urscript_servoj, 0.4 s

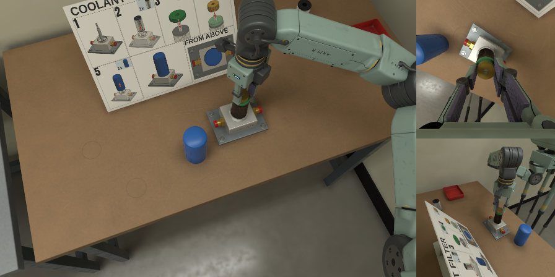R joints 14 108 -73 86 -72 108 36, 669 272 159, 0 0 -100, 66 -75 0, 30. Torso joints 605. Base. Camera 260 433 883, 38 -7 -92, -16 -99 1
servoj([0.2509, 1.8915, -1.2739, 1.5016, -1.2546, 1.8775, 0.6291])
rq_move(192)
set_torso([0.605])
set_base([0.000, 0.000, 0.0000])

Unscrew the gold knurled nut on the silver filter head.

servoj([0.2546, 1.8977, -1.2769, 1.5010, -1.2495, 1.8710, -0.3657])
rq_move(255)
set_torso([0.604])
set_base([0.000, 0.000, -0.0001])
